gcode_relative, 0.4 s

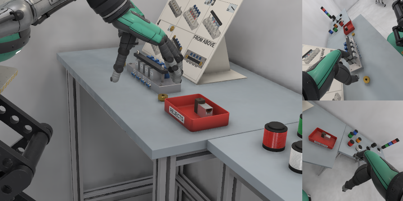R 410 -170 187, 0 0 -100, 99 17 0, 96, tips 15 -12 123, 21 106 124, 4 106 125, -13 107 122, -28 104 102. L 346 462 97, 0 0 -100, -54 84 0, 42, tips 15 -18 124, 24 -75 125, 6 -75 125, -10 -40 66, -21 -39 59. Camera 410 -1021 466, 1 93 -36, 100 -1 2

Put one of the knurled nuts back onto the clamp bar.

T1 G91 G1 X0.1 Y0.0 Z0.0
T2 G91 G1 X-11.9 Y15.5 Z-16.6 A-0.2 B0.1 C15.5 S41.4
